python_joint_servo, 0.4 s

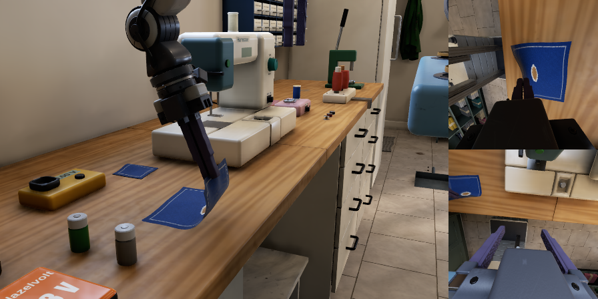R joints -1 6 121 0 53 1, 605 -177 272, 0 0 -100, 0 -100 0, 80. L joints -7 51 96 6 55 98, 654 122 70, -37 -4 -93, 92 9 -37, 2. Torso joints 740. Camera 357 694 285, 41 -87 -27, -90 -43 -1
right.servo_j([-0.024, 0.110, 2.108, 0.000, 0.924, 0.023])
right.gripper.move(0.080)
left.servo_j([-0.115, 0.889, 1.671, 0.100, 0.959, 1.713])
left.gripper.move(0.002)
torso.move(0.740)

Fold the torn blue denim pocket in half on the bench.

right.servo_j([-0.024, 0.111, 2.107, 0.000, 0.924, 0.024])
left.servo_j([-0.104, 0.944, 1.565, 0.102, 1.044, 1.718])
left.gripper.move(0.003)
